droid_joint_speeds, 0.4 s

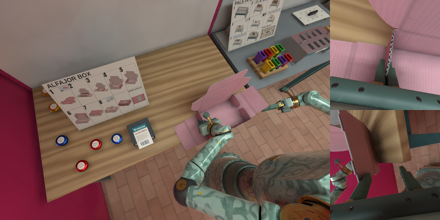R joints -2 47 -19 102 120 -60 15, 368 -206 844, 24 84 -49, 1 -51 -86, 66. L joints 40 42 -74 113 37 -87 100, 448 174 824, 56 0 -83, 1 -100 0, 3. Torso joints 369. Base. Camera 313 484 1636, 32 -17 -93, -39 -92 3

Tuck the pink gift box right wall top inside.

[0.80, -0.05, -0.51, 0.02, -0.18, -0.34, 0.81, 0.40, 0.00, 0.00, 0.00, 0.00, 0.00, 0.00, 0.00, 0.96, 0.000, 0.000, 0.000, 0.000]
